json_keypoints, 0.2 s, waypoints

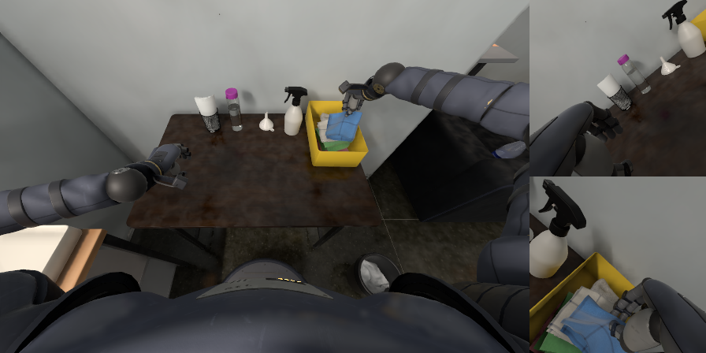R 692 -315 859, 4 -7 -100, 100 4 3, 0, tips 15 42 122, 21 57 124, 4 58 125, -13 54 122, -28 55 109. L 469 264 827, 34 -3 -94, -94 8 -34, 40, tips 15 -19 124, 21 -74 125, 4 -74 125, -13 -75 121, -28 -77 110. Base. Head 0 57. Camera 120 0 1301, 54 0 -84, 0 -100 0
{"right": {"points": [687.5, -307.2, 978.6, 681.9, -315.6, 858.6, 702.0, -314.8, 859.3], "thumb": [15.3, 42.3, 121.6], "index": [21.0, 57.2, 124.5], "middle": [3.8, 57.7, 124.6], "ring": [-12.6, 54.0, 121.5], "little": [-27.8, 55.3, 109.1]}, "left": {"points": [427.9, 268.1, 940.2, 440.7, 266.7, 817.2, 496.8, 262.1, 837.7], "thumb": [14.7, -19.1, 123.8], "index": [20.7, -73.9, 125.2], "middle": [4.1, -74.2, 125.0], "ring": [-12.8, -74.6, 121.3], "little": [-27.7, -77.1, 109.5]}, "base": [0.0, 0.0, 0.000], "head": [0.002, 1.001]}

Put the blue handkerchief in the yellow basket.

{"right": {"points": [690.5, -305.2, 970.1, 683.1, -314.7, 850.3, 703.6, -313.9, 850.7], "thumb": [16.0, 48.8, 119.4], "index": [20.5, 50.8, 122.3], "middle": [4.0, 55.1, 123.5], "ring": [-12.6, 53.9, 121.5]}, "left": {"points": [428.1, 268.0, 940.0, 440.8, 266.5, 817.0, 497.0, 262.0, 837.5], "thumb": [14.8, -18.9, 123.8], "index": [20.7, -74.0, 125.2], "middle": [4.1, -74.2, 124.9], "ring": [-12.8, -74.7, 121.2], "little": [-27.7, -77.2, 109.5]}}
